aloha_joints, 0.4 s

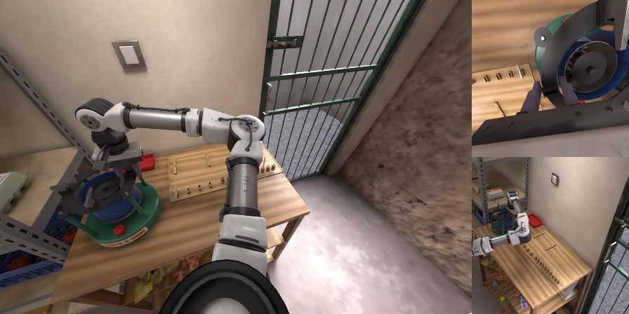R joints 21 101 -79 103 104 -93 -109, 648 277 207, -1 8 -100, -23 97 8, 36. Torso joints 619. Base. Camera 252 -13 616, 72 -12 -68, -16 -99 0
[0.363, 1.761, -1.383, 1.805, 1.817, -1.622, -1.899, 0.33, 0.619, 0.000, 0.000, 0.000]

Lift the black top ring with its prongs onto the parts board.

[0.361, 1.767, -1.373, 1.800, 1.825, -1.632, -1.899, 0.00, 0.619, 0.000, 0.000, 0.000]
